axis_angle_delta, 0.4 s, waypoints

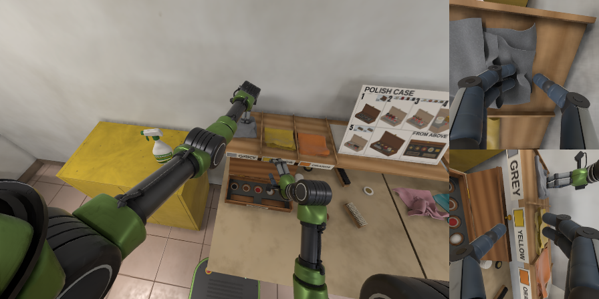R 504 -133 1171, 85 34 -41, 43 0 90, 52, tips 0 -35 145, 12 34 147, -12 34 147. L 818 1 1149, 7 0 -100, 100 0 7, 26, tips 0 22 145, 12 -21 146, -12 -21 146. Base. Camera 106 10 1811, 59 9 -80, 14 -99 0

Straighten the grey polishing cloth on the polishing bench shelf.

right position: 0.1 0.0 -0.1; gripper: 5.3; thumb: 0.0 0.0 0.0; index: 0.0 0.0 0.0; middle: 0.0 0.0 0.0
left position: -1.4 0.1 -0.5; gripper: 2.6; thumb: 0.0 0.1 0.0; index: 0.0 -0.1 0.0; middle: 0.0 -0.1 0.1
base: 0.0 0.0 0.0
